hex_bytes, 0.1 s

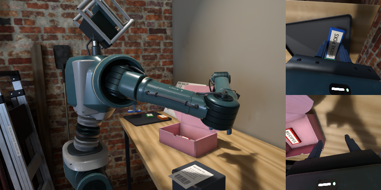R 312 270 771, 0 100 0, 58 0 -81, 72. L -83 338 1494, 0 100 0, -8 0 100, 39. Base. Camera 404, -1 14 99, 100 4 0

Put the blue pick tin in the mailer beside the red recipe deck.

8008008008008008005917FC7E67F57FE7FF81FFFF800800800
